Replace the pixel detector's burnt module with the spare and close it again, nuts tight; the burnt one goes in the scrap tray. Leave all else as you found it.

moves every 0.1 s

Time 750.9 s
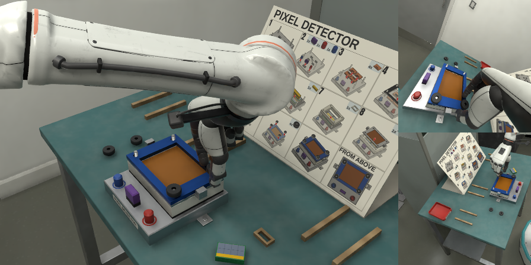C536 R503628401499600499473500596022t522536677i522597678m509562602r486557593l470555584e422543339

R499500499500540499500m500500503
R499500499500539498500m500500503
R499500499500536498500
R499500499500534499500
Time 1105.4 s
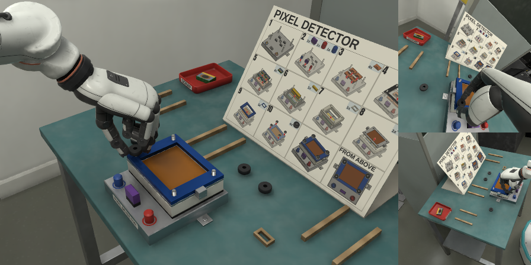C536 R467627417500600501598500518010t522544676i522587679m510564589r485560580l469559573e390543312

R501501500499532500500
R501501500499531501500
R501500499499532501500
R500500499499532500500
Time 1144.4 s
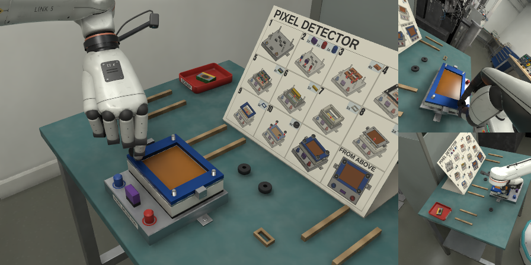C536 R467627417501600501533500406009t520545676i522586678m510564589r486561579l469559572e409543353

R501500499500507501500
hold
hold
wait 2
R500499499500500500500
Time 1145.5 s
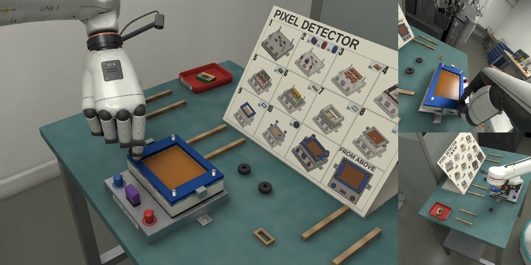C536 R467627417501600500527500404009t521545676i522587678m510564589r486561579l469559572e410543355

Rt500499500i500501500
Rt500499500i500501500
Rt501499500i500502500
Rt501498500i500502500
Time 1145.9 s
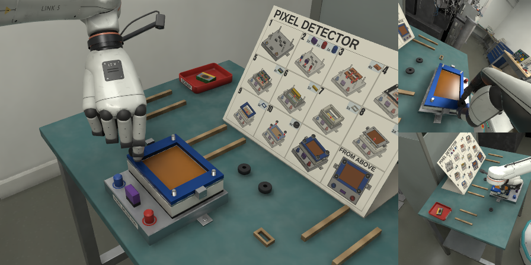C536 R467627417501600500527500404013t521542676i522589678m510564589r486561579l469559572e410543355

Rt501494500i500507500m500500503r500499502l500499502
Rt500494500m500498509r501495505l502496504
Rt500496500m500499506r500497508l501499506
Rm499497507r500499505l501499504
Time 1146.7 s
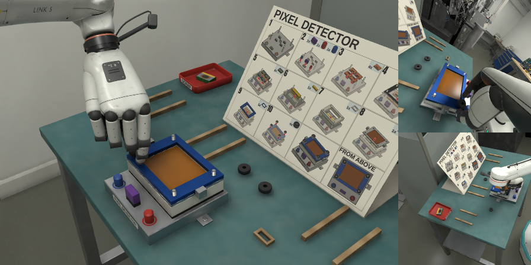C536 R467627417499600500545500411021t521536676i521597678m509560602r486557590l469557582e408542351

R500499499500454499500r500500503
R499499499501451500500m500501502r500500503l501499501
R499499499501451500500m500501502
R499498499501450499500l501499501
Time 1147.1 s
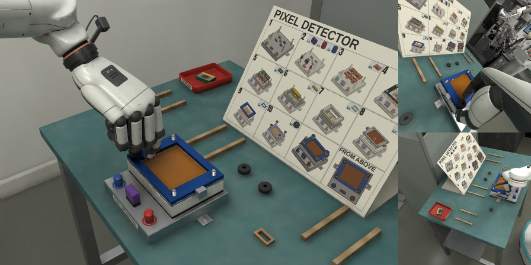C536 R467628417499600499593501463021t521536676i521597678m509561605r486557593l470556584e400540331

R499498499502452499500r500500501
R500498498502458500500
R500498498502463500500
R500498499502468499500
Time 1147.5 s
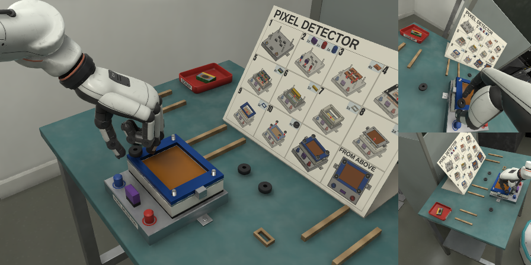C536 R467628417499600498596502528022t521536676i521597678m509562605r486557594l470555584e391542313

R500499499502473499500
R500499499502477500500
R500499499501478500500
R500499499501478500500
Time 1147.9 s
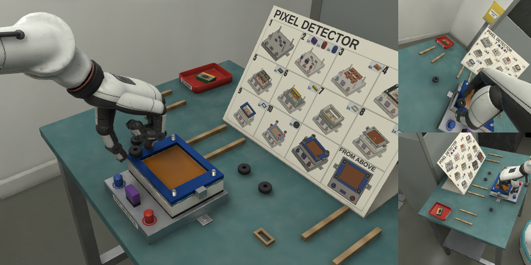C536 R466627417500600498581501559022t521536676i521597678m509562605r486557594l470555584e384544310

R501499500501479500500
R501499500501479501500
R501499500501479501500
R501499500501479501500
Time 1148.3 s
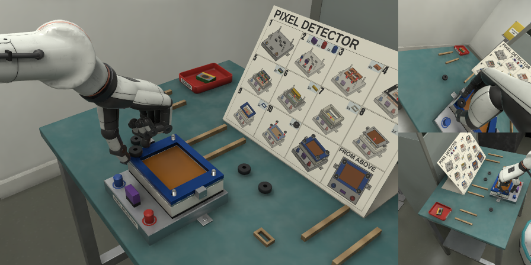C536 R466627417500600498554501584022t521536676i521597678m509562605r486557594l470555584e382543314

R501499500501478501500
R500500500501477501500
R500499500501476501500
R501499500501475501500
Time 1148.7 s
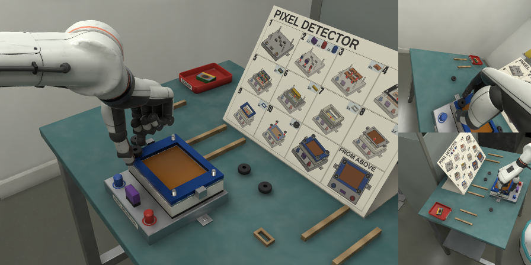C536 R466627417501600499521501598022t521536676i521597678m509562605r486557594l470555584e385542320

R501499499501472501500
R500500500500467502500
R500500500500465502500
R501500500500468502500
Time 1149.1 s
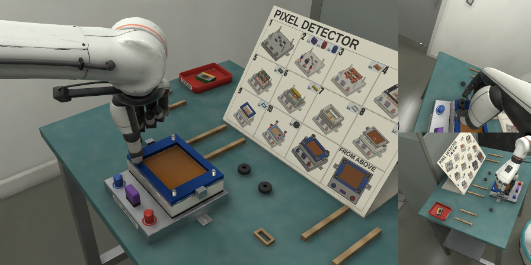C536 R466627417502600500473501596022t521536676i521597678m509562605r486557594l470555584e396540329

R501500500499473501500
R500500500499484501500
R500499500499494502500
R500499499
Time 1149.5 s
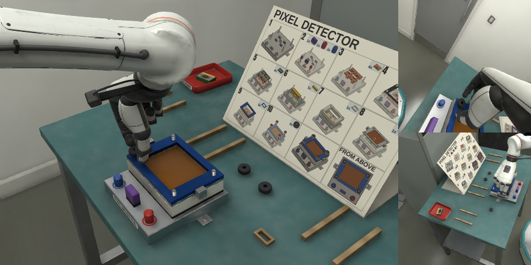C536 R466627417502600500449501586022t521536676i521597678m509562605r486557594l470555584e404540335

Rt500501500i500498500
Rt500504500i500494500
hold
Rt500504501i500494500
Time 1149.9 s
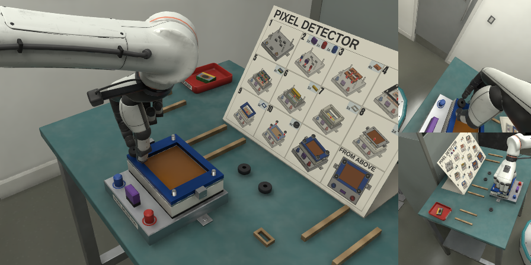C536 R466627417501600499449501586016t521539676i521592678m509562606r486557594l470555584e405540335

Rt500503501i500494500
Rt500504500i500498500
Rt500506499
Rt500506499i500500499
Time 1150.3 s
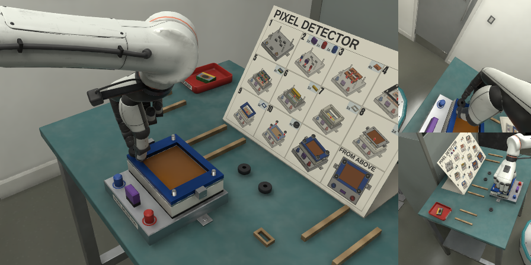C536 R466627417500600499449501586011t521544677i521591679m509562606r486557594l470555584e405540335

Rt500502500i501494499
Rt501509498i502486497m500500497r500500497l500500498
Rt501516495i503480494m500499495r500500496l500500496
Rt502520494i504478493r500500496l501500496
Rm500500495r500500496l501501496
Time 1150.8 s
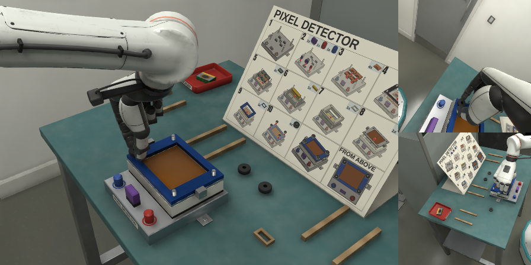C536 R466627417500600499449501586008t521545677i522588678m509561602r486557590l470556581e405540335

Ri503479493m500500495r500500496l501501496
Rm500500496r500501496
Rm500500496r500501496l500501497
Rm500500496r499501496l500501497
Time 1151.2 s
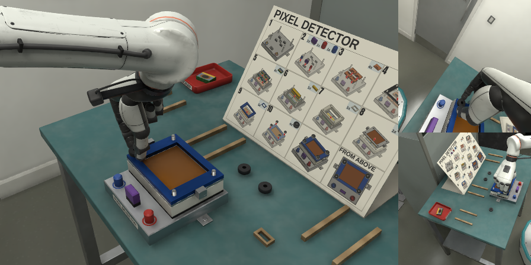C536 R466627417500600499449501586008t521545677i522588678m509562597r486557585l471557577e405540335

Rm500500496r499501496l500501497
R500500499500504500500m500500496
R500500499500510500500m500501497r500502498l500501498
R500500498501516500500
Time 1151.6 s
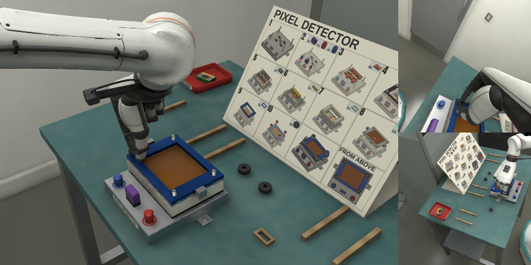C536 R466627417500600499453501588008t521545677i522588678m509562591r486558581l470558573e403540334

R500500499501522499500m500502498r500502499l500501499
R500499499500524499500
R499499499500525499500t504519494r499502499
R499500499501525499500
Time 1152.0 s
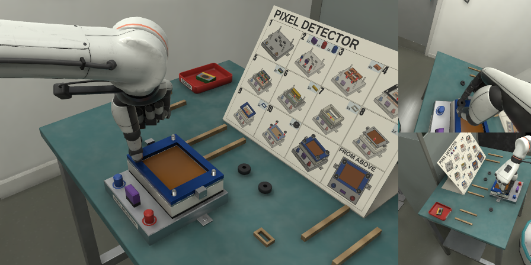C536 R466627417500600499488501599009t520545676i522588678m510564589r486561580l469559572e394540328

R499499499501525499500
R499499499501525499500
R499499499500524499500
R499499499500524499500
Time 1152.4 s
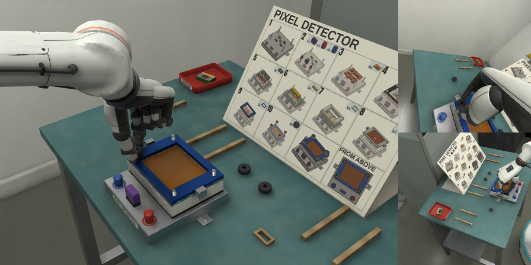C536 R466627417499600499526501597009t520545676i522588678m510564589r485561580l469559572e385542320

R499500499500524499500
R499499499501523499500
R499500499500522499500
R499500500500521499500
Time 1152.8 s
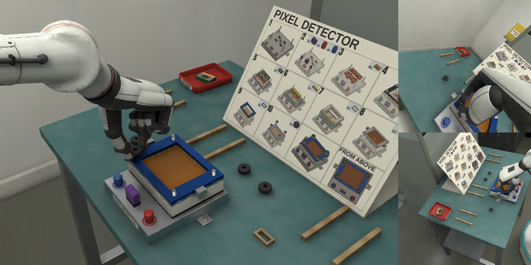C536 R466627417499600499558501582009t520546676i522588678m510564589r485561580l469559572e382544313

R499500500500521499500
R500500499500522499500t506519494
R500500500499523499500
R500500500499524499500
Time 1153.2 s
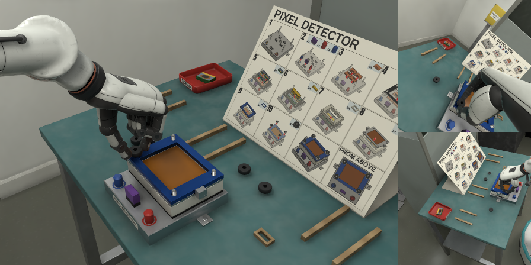C536 R467627417499600500582501558009t521546676i522588678m510564589r485561580l469559572e385544310

R500500500500525499500
R500500501500525500500
R501500501499524500500
R501500501499524499500
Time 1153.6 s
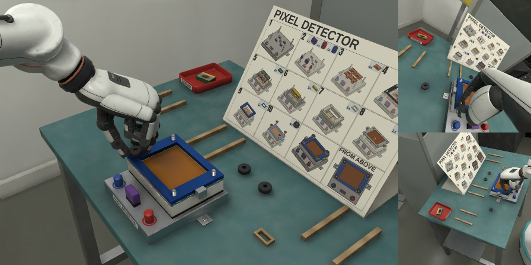C536 R467627417499600501597501524009t522545676i522587678m510564589r485561580l469559572e390542313

R500500501499525499500
R500500501499525500500
R500500501499525500500
R500500500499524500500
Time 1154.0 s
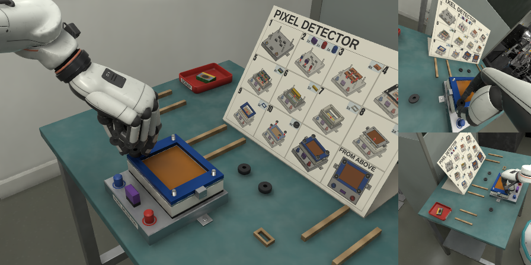C536 R467627417500600501599500486009t521545676i522587678m510564589r485561580l469559572e396540321

R500500500499525500500
R501500500499525501500
R501500501499524501500
R501500501499525500500
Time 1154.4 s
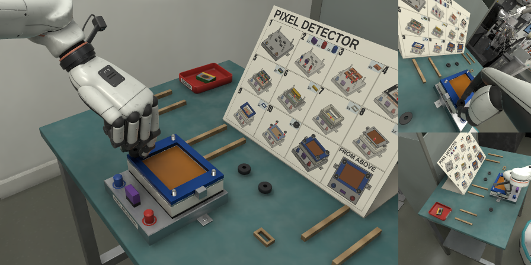C536 R467627416500600501587501451009t521545676i522587678m510564589r485561580l469559572e401540333

R501500500500525500500
R501500500500524500500
R501500500499525500500
R502500501499525500500
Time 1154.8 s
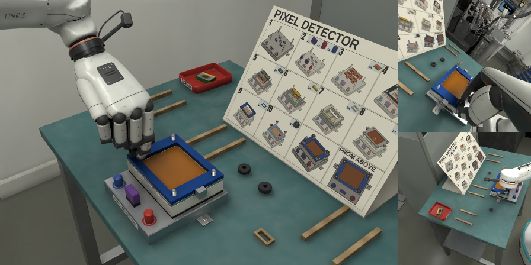C536 R467627416500600501562500422009t521545676i522587678m510564589r485561580l469559572e405541345

R502500500500525501500
R502500500500524501500
R502500500500519500500t507520494i503482494
R502500500500513500500
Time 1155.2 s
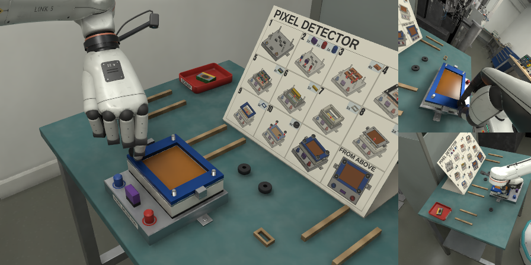C536 R467627417500600501533501406009t520545676i522587678m510564589r485561580l469559572e409543353

hold
R502500499499502500500
hold
hold
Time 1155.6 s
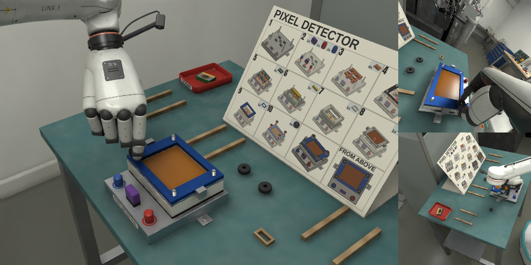C536 R467627417500600500527500404009t520545676i522587678m510564589r485561580l469559572e411543355

hold
R500499499
hold
R501500499
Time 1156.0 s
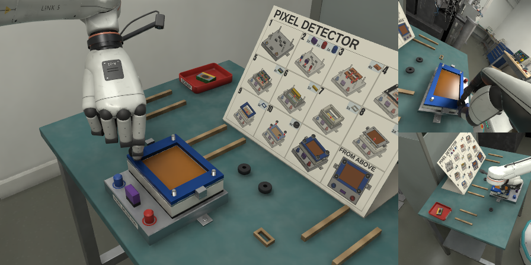C536 R467627417500600500527500404009t521545676i522587678m510564589r485561580l469559572e410543355

hold
R500499499t507519494i502482494
hold
hold
hold
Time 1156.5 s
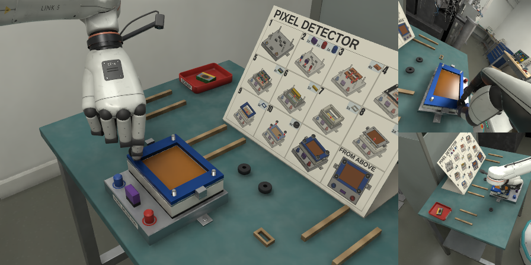C536 R467627417500600500527500404009t522545676i522587678m510564589r485561580l469559572e410543355

Rt505517495i502484495
Rt502508498i501493498
Rt500499500i500501500
Rt500499500
Rt501499500i500501500
Rt501498500i500502500
R500500499t501497500i500503500
Rt500493500i500507500m500498507r500497504l501498505
Rt499495500i499506500m500499506r500498505l500498504
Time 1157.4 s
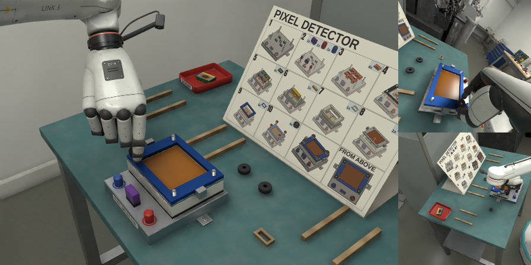C536 R467627417500600500527500404017t522540676i522593678m510563591r485560581l469559573e410543355

Rm499499510r500497509l501497508
Rm499500506r500500506l500499505
R501499499500492500500m499501505r500501505l500500504
R501500500500482501500m500500503r500500503l501500502
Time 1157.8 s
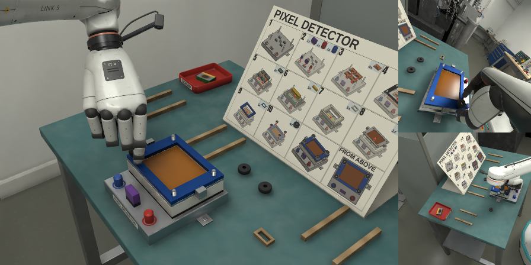C536 R467627417500600500529500404022t521537676i521597678m509562600r486558589l469556581e410543354

R500500500501469501500m500500503r500500503l501499503
R500499499501458500500m500500503r500499502l501500502
R500498498501452499500m500500503r500499502l500500502
R499498499501450499500m500500503
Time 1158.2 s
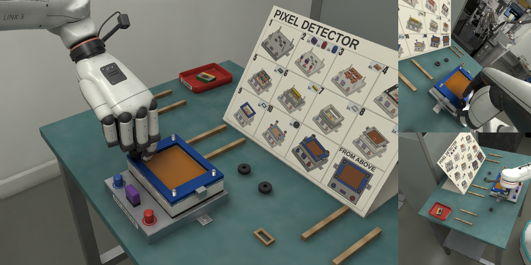C536 R467628417499600500579501438022t521536676i521597678m509562604r486558593l470556584e403540339

R500498499501450499500
R500499499501451500500
R500499498501455500500
R500498498502461499500
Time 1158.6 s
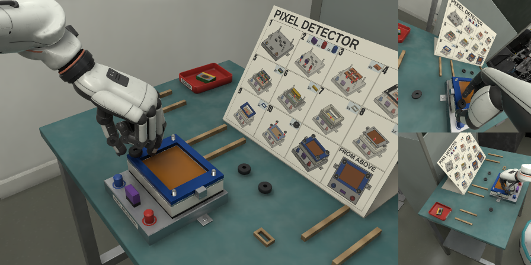C536 R467628417499600498600502507022t521536676i521597678m509562605r486557594l470556585e394541318

R499498499502465499500
R499498500502470500500
R499498502502475500500i501496499
R498498505502476500500i502495499
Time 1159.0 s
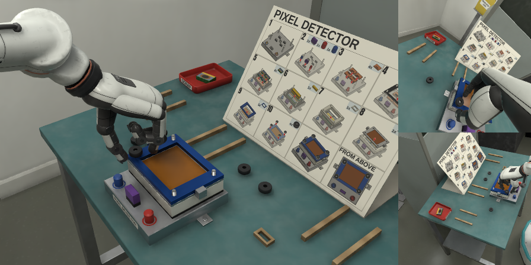C536 R468628415499600497587502550023t521536676i520600679m509562605r486557594l470556585e386543311

R498500503500509500500i502494499
R497500505i502494499
Ri502493499
Ri502493499
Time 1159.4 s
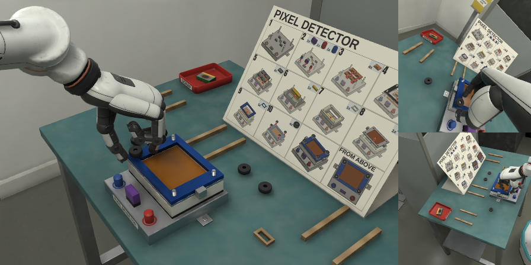C536 R468628416500600497591502542023t521536676i520599678m509562605r486557594l470556585e388543311

hold
Ri503493498
R497499502501501501500i503492498
R497498502501504501500
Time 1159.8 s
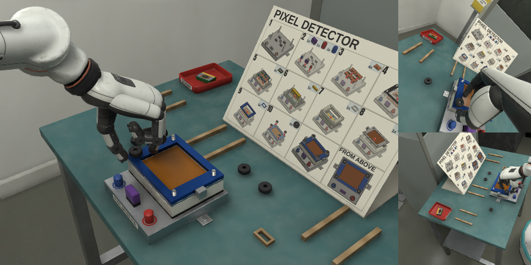C536 R468628416499600497591502541023t521536676i521599678m509562605r486557594l470556585e388543312

R498496502500505500500
R498494502i503491499
R499496501i499502501
R500498500i498505501
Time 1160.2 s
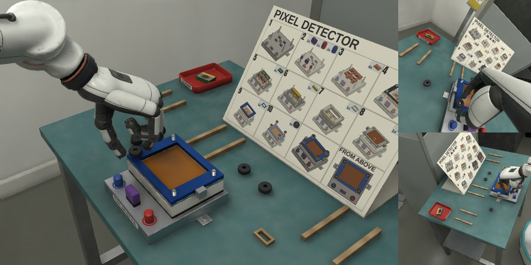C536 R467626416500600497593501537019t521536676i523591677m509562605r486557594l470556585e389543312

Ri498505501
hold
hold
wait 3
R501499499
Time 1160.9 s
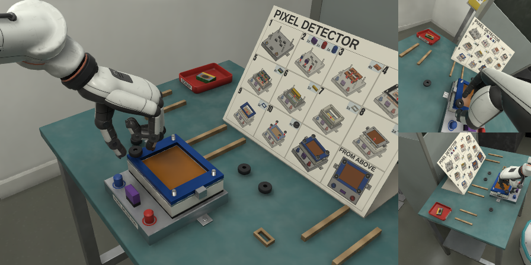C536 R467626416499600497593502537021t521537676i521596678m509562605r486557594l470556585e389543312

hold
hold
hold
R500500499500497500500
R500500500501490500500
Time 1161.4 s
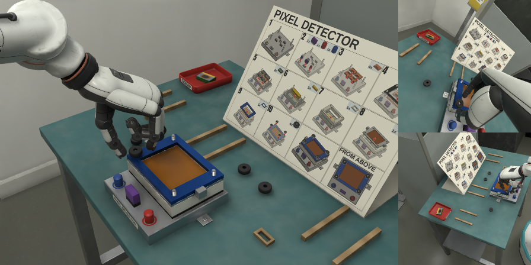C536 R467626416499600497593502538021t521537676i521596678m509562605r486557594l470556585e388543312

R500499500501484501500
R500499499500482501500
R501500499501481500500
R501500500501481500500
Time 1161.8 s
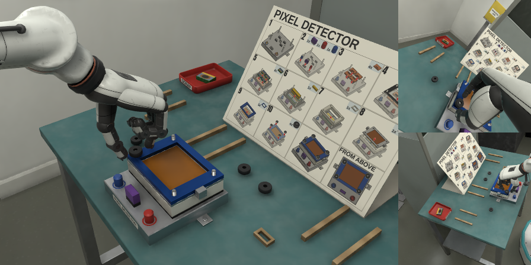C536 R467626416500600497578502562021t521537676i521596678m509562605r486557594l470556585e385544311

R500499500501482500500
R500499500501482500500
R500499499501481501500
R500499499501481501500
